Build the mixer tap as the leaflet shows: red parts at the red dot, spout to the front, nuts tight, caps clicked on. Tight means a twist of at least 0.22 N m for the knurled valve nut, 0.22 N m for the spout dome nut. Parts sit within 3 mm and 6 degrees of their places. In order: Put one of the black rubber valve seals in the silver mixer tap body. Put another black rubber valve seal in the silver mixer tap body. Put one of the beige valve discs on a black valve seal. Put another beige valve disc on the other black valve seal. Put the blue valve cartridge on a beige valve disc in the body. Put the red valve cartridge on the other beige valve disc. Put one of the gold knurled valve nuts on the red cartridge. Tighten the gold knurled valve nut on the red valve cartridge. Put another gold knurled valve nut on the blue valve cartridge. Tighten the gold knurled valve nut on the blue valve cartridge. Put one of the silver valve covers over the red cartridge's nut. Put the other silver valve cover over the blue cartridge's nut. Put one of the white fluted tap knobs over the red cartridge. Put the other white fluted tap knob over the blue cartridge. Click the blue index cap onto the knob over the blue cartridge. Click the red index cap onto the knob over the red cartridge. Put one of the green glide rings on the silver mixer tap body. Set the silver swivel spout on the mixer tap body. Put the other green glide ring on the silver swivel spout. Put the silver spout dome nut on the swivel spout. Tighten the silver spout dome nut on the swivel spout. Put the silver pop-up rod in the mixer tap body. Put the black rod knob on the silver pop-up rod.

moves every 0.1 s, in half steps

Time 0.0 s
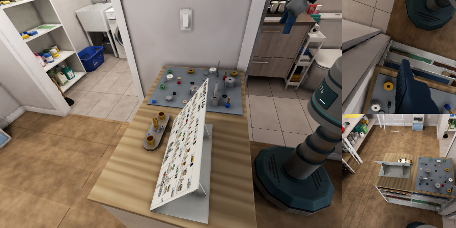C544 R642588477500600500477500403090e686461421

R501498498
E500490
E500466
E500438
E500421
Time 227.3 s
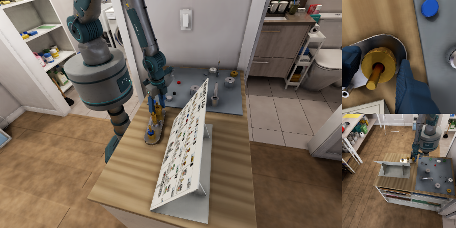C544 R474646410500600500568499573053e446492430

R491498508500462500500
R491496508500462500500
R490496507500462500500
R490498506500462500500
R489498505500462500500
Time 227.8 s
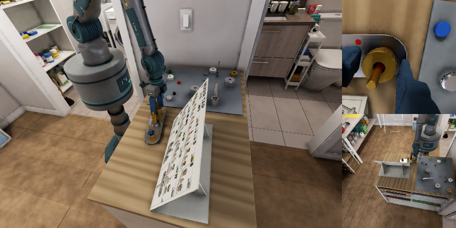C544 R472646411500600501539499592053e445492430

R489498505500460500500
R491496505500460500500
R491498504500462500500
R489498504500462500500
R488498501500462500500
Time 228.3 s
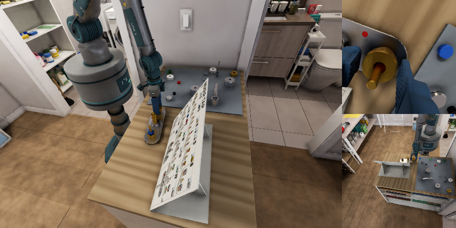C544 R469646412500600501504499600053e444491430

R488498500498462500500
R490498500498460500500
R490498501500460500500
R490496500500462500500
R488498499500462500500
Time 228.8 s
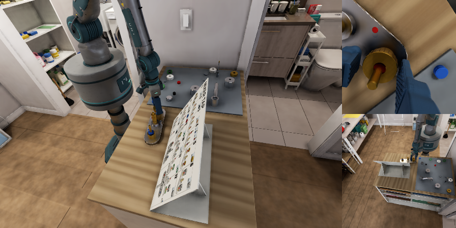C544 R467646412500600501471499596053e443491429

R490498499500462500500
R490498498500462500500
R492496498500462500500
R492498498500460500500
R492498497500460500500
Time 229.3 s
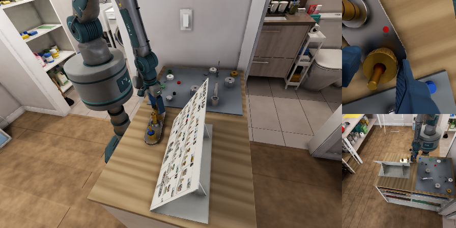C544 R465646410500600501437499577053e442491428

R493498496500462500500
R493498496500462500500
R495498494499462499500
R495498494499462498500
R494498494498462501500
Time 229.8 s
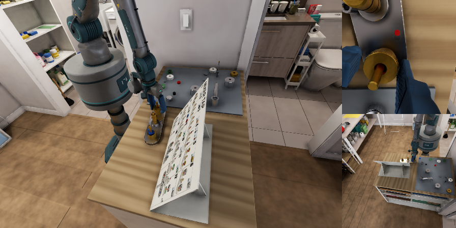C544 R464646409500600501414500550053e441491426

R494498494498460501500
R495496494500460500500
R495496493500462500500
R496498493500462500500
R496498493500462500500
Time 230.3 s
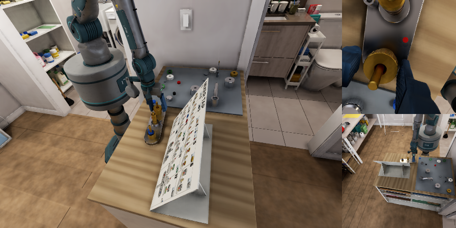C544 R463646406499600500401499516053e441491425

R497498492500462500500
R499498494500460500500
R500498494500460500500
R500496492498462500500
R501496492498462500500
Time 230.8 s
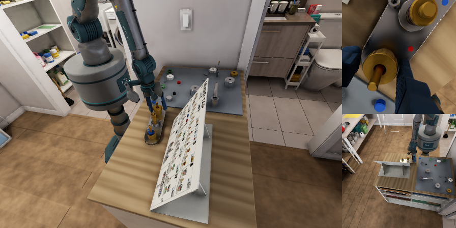C544 R463646404499600500402499481053e440491424

R503498495500462500500
R503498497500464500500
R504498499501476498500
hold
R501498503
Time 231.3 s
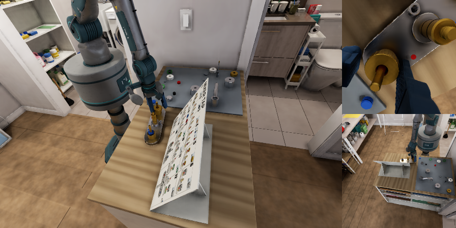C544 R464646403499600501410500457053e440492424

hold
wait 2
R499496502498500499485
R501496503
hold
hold
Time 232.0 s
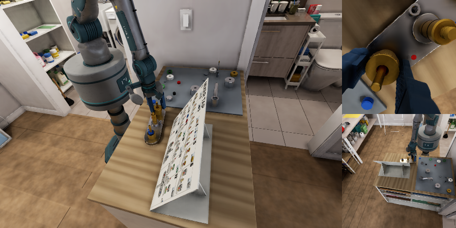C544 R464646403500600500410500457043e440492424

hold
hold
R501498503500500500495
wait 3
R499498506500516500500
R498498508500530500500
R498498510500538500500
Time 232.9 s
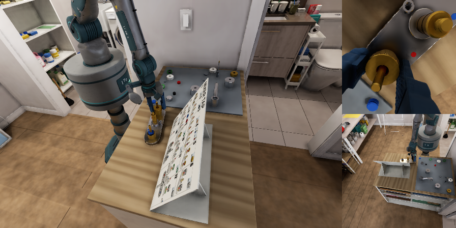C544 R464646403500600500405500470043e440492424

R499498510500538500500
R499498510500538500500
R498498512500538500500
R498498512500538500500
R499498512500538500500
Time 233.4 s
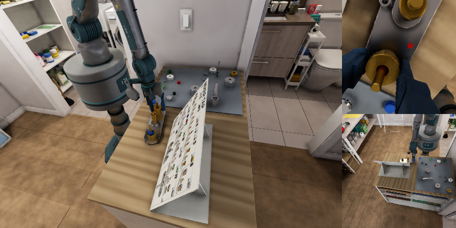C544 R463646405500600500400500504043e441491425

R500498512500538500500
R501498512502538500500
R502498512502538500500
R503498512500538500500
R503498510500536500500
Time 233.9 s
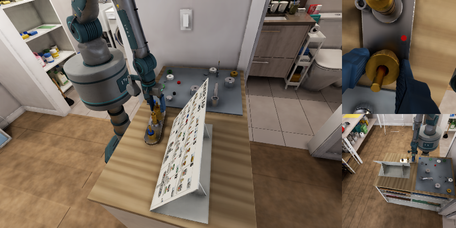C544 R464646407500600500408500538043e441491426

R504498511500536500500
R505498511502538499500
R506498511502538499500
R506498510500538500500
R507498510500536500500
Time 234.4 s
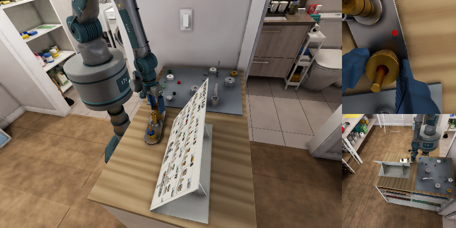C544 R465646409500600500424500565043e442491427

R506498510500536500500
R506498509500538500506
R506498508500538500505
R505498507501538498500
R506498506501538498500
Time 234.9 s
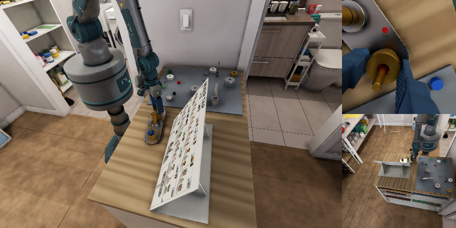C544 R467646410500600500453500588042e443491428

R506498506500538500500
R505498507500536500500
R506498507500536500500
R506498506502538501500
R507498506502538501500
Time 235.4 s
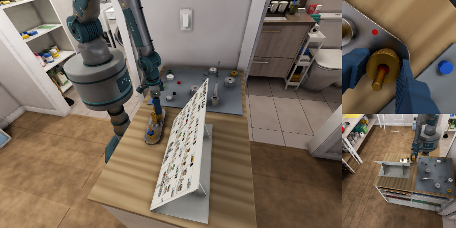C544 R468646411500600500485500599042e444491429

R507498505500538498500
R507498505500538498500
R506498504500536500500
R506498504502536500500
R506498503502538500500
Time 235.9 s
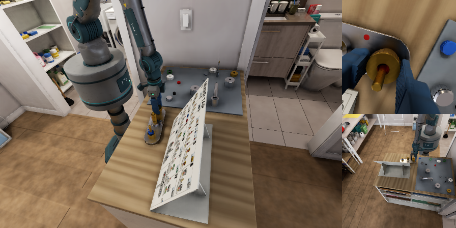C544 R470646411500600500516500599042e445492429

R507498503500538500500
R507498503500538498500
R507498502499538498500
R507498502502538499500
R507498501502538499500
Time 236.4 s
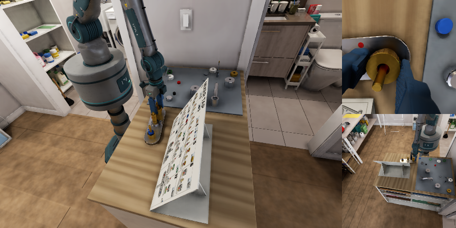C544 R472646410500600500552500586042e445492429

R507498501500538500500
R506498501499536498500
R506498501499536498500
R507498499502538499500
R507498499501540499500
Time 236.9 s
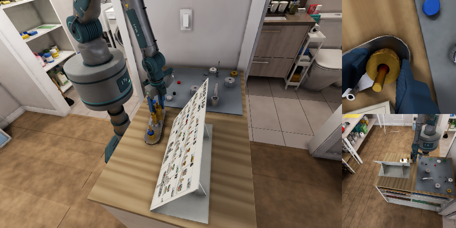C544 R473646409500600500575500566042e446493429

R506498500500538500500
R506498499498538499500
R506496499499538497500
R505496498499538497500
R504498495500538500500
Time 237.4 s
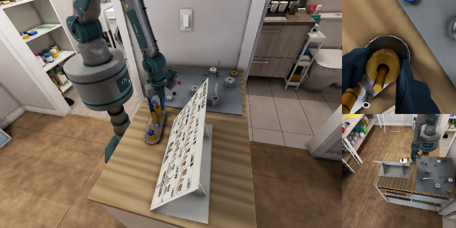C544 R474646407500600500594500534042e446493428

R504498495500538500500
R504498495500538500500
R505498495499538498500
R505498495498538498500
R505498494498538498500
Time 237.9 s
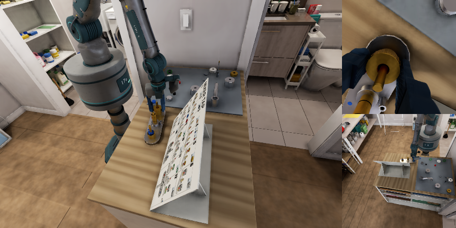C544 R474646405500600500600500504042e445494427

R504498494500540498500
R504498494500540498500
R504498496500538498500
R501498496498538498500
R501496496498538499500
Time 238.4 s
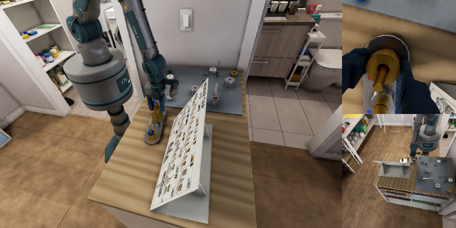C544 R474646403500600500594500466042e445494426

R501496496499538498500
R500496496499538498500
R500496496500530500500
R501496497500518500500
R502496499499514498500
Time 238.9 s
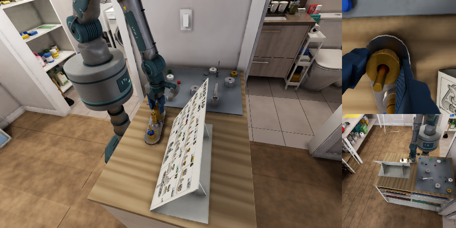C544 R473646402500600500583500444042e444494426

R502496499499514498500
R502496499499514498500
R502496499499514498500
R500496497499524498500
R499496496499534498500
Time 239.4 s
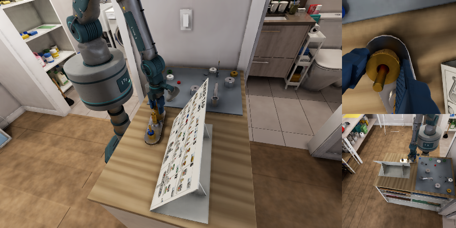C544 R473646402500600500572500431042e444494425

R498496494499538499500
R497496494497538500500
R497496495497538500500
R495496496498538499500
R495496497498538499500
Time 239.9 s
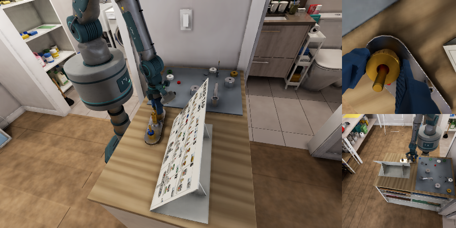C544 R471646401500600500545500411042e443494424

R496496495500538500500
R495496497500538500500
R494496498498538499500
R494496498498540499500
R494496499498540500500
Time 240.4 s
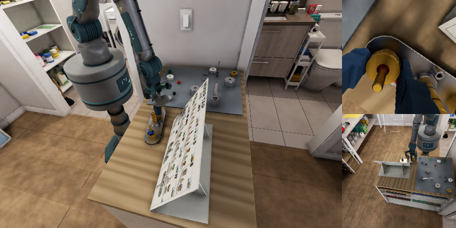C544 R470646400500600500512500401042e442494424

R494496499498538500500
R494496499498538500500
R494496500498538500500
R494496500498536500500
R496496498498524500500
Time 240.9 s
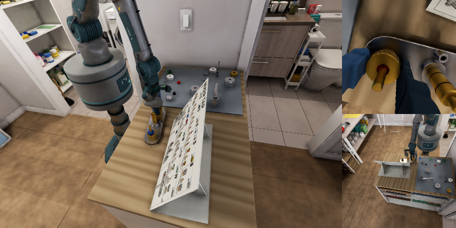C544 R468646400500600500480500402042e442493423

hold
hold
R501496496500500498515
R501496494500498498511
R504496491500484498500
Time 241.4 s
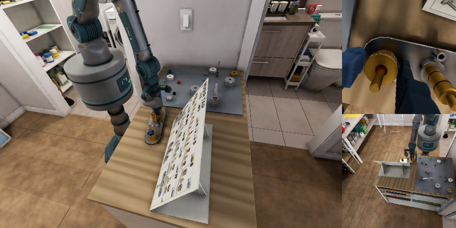C544 R468646399500600500480500402056e441493423

R505498495500470500500
R508498499500462500500
R508498503498462500500
R506498504498462498500
R506498504500462498500
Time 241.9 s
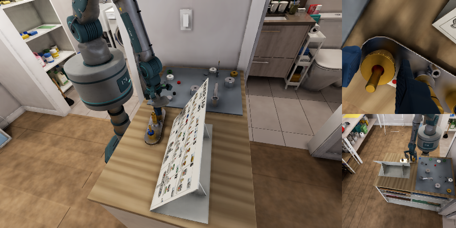C544 R470646399500600500510499401053e442494423

R506496505500462500500
R507496505500462500500
R509496506500462500500
R507498504500462500500
R507498505500462500500
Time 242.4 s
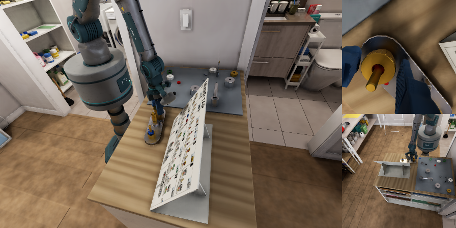C544 R473646399500600500547500412053e443494424

R506496505500462500500
R508496507500462500500
R506498509500462500500
R505498509500462500500
R503498508501462499500
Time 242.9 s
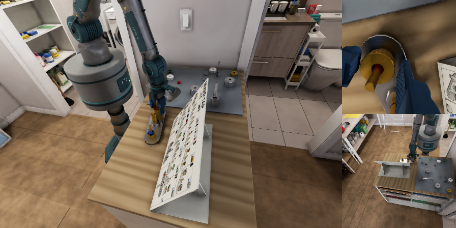C544 R475646401500600500575500434053e444494425

R503498509501462499500
R502498509500462500500
R504498509499462498500
R504498510499462498500
R501496511500462500500
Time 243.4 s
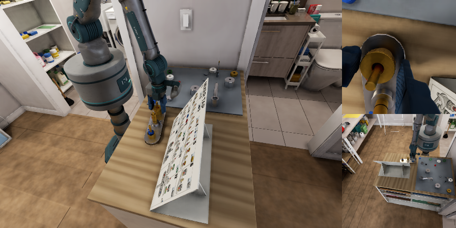C544 R476646403501600500593500464053e445494426

R502496510500462500500
R502496512500462500500
R501498512500462500500
R500498512500462500500
R499498510500462500500
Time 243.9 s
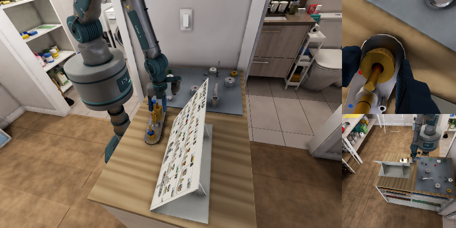C544 R476646405500600501600500495053e446494427

R499498510500462500500
R498498510500462500500
R497496512500462500500
R496496512500462500500
R495498511500462500500
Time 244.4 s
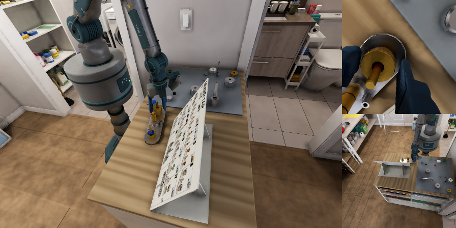C544 R476646407500600501594500533053e446494429

R495498511500462500500
R494498510500462500500
R495498511500462500500
R494498510500462500500
R493498510500462500500
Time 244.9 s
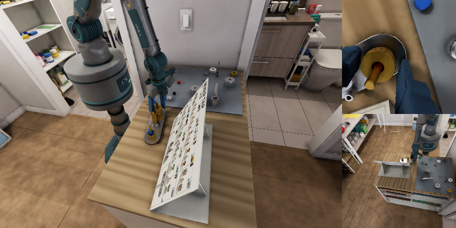C544 R475646410500600500577500564053e446493429

R492496507500462500500
R492496506500462500500
R491496506500462500500
R491498508500462500500
R490498507500462500500
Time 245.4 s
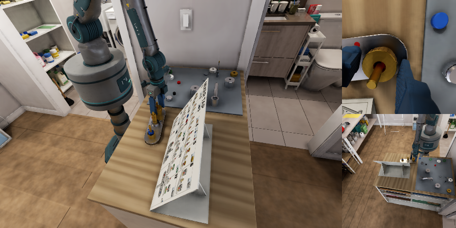C544 R473646411499600500550500587053e446492430

R490498506500462500500
R489498506500464500500
R490498507500464500500
R491496505500462500500
R490496503500462500500
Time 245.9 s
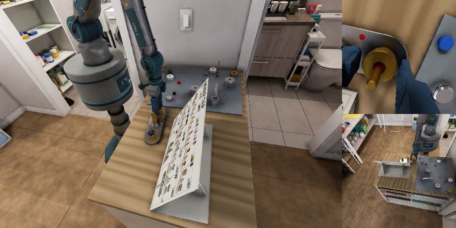C544 R471646412499600500517500599053e445492430

R490498502500462500500
R488498504500462500500
R490498503500462500500
R490498502500462500500
R490498501500462500500
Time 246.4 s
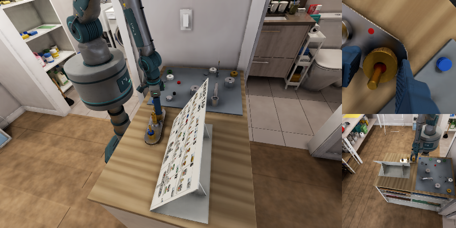C544 R468646412499600501485499599053e444491429

R490496501500462500500
R490496500500462500500
R490498499498462499500
R491498496498462499500
R491498496500462500500
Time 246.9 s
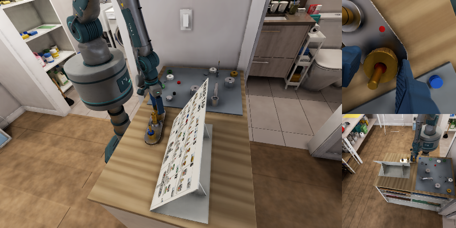C544 R466646411500600500449500586053e443491429

R490498497500462500500
R492498497500462500500
R492496497500462500500
R493496496500462500500
R493498496500462500500
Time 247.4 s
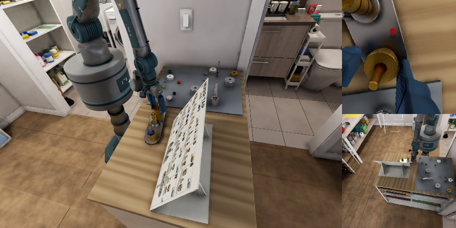C544 R464646410500600500424499566053e442491427

R493498495500462500500
R492498493500462500500
R494498494497462499500
R494498494497462499500
R496498495500462500500
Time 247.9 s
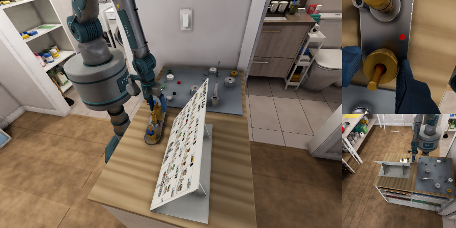C544 R463646407500600499405500532053e441491426

R497498493500464500500
R498498492500462500500
R498496492500462500500
R497496494500462500500
R498498494500462500500
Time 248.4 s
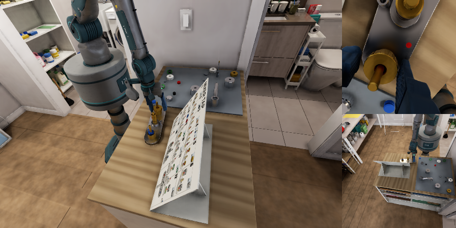C544 R463646405500600500400500497053e440491425

R500498494498462500500
R501498492498462500500
R501498492500462500500
R502498492500462500500
R504498495500464500500
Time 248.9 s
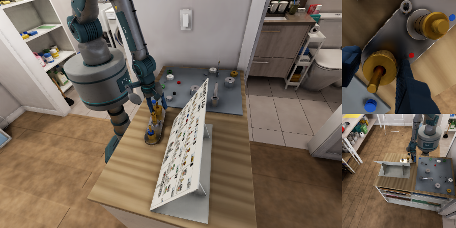C544 R463646402500600500407499463053e440492424

R504496499500478500500
R505496504
hold
R501498503
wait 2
R501498503498500499485
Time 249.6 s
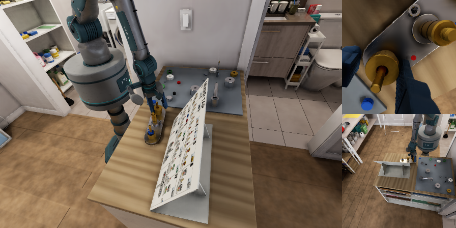C544 R464646403499600500410499457053e441492424

hold
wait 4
R499498502500500500495
hold
hold
hold
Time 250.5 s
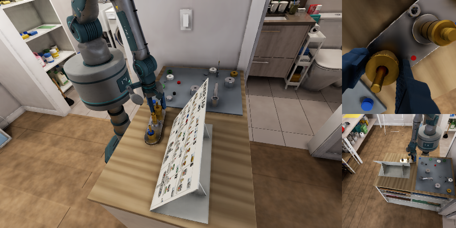C544 R464646403500600499410499457043e441492424

R497498505500516500500
R496498509500530500500
R496498509500538500500
R497498509500538500500
R497498510500538500500
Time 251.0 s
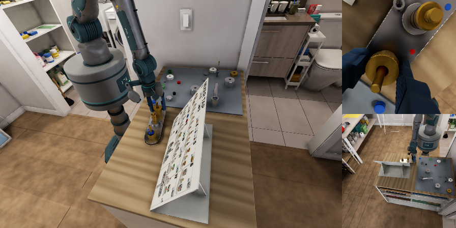C544 R464646404500600499402499481043e441492425

R498498510500536500500
R499498510500536500500
R499498512500538500500
R500498512500538500500
R501498512502538500500
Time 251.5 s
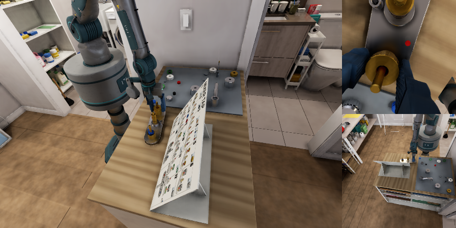C544 R463646406499600499401499515043e441491426

R502498512502538500500
R503498512500536500500
R501498512500536500500
R502498512500536500500
R503498512500536500500
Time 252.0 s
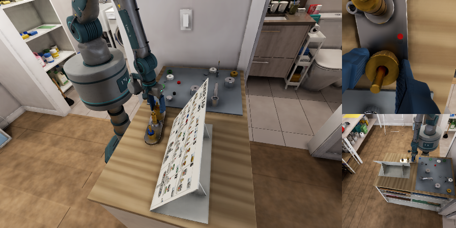C544 R464646408499600499414499550043e442491427

R504498512502536499500
R505496511502538499500
R504496509500538500500
R505498509500536500500
R505498509499536499500
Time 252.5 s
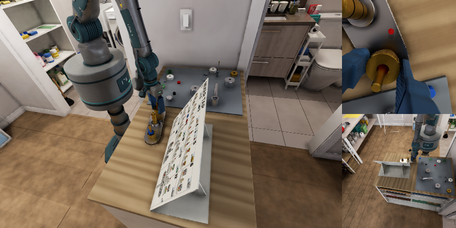C544 R466646409499600500435499576043e443491428

R505498507500538500500
R504498508500538500500
R504498508500538500500
R505498507501536498500
R505498507501536498500
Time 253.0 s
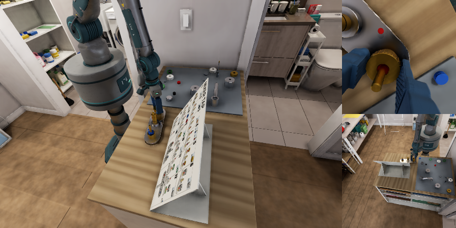C544 R467646410500600500465500594042e444491429

R506498507500538500500
R504498506500538500500
R505498505500536500500
R505498505500536500500
R506498505500536500500
